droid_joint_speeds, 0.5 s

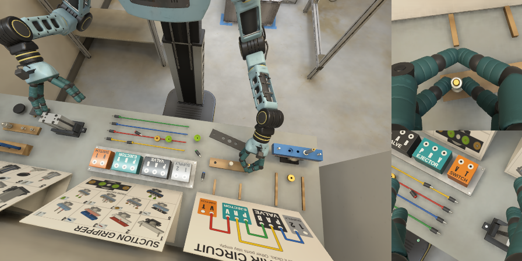R joints -12 35 22 131 59 -83 73, 447 -301 286, 58 34 -74, 50 -87 0, 112, tips 19 -66 131, 19 66 131, -19 66 131, -19 -66 131. L joints -5 18 16 90 41 -50 57, 520 389 77, 69 -12 -71, -17 -99 0, 0, tips 19 6 128, 19 -5 127, -19 -12 130, -19 12 130. Torso joints 831. Base. Camera 651 225 803, -33 -9 -94, -17 98 -4

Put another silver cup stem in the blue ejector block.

[0.00, 0.00, 0.00, 0.00, 0.00, 0.00, 0.00, 0.00, 0.000, 0.000, 0.000, 0.000, 0.000, 0.000, 0.000, 0.000, 0.000, 0.000, 0.000, 0.000, -0.02, 0.01, 0.02, 0.13, -0.04, -0.10, 0.08, 1.00, 0.000, 0.024, 0.014, 0.000, -0.036, 0.022, 0.000, -0.035, 0.023, 0.000, 0.035, 0.023, 0.000, 0.000, 0.000, 0.000]
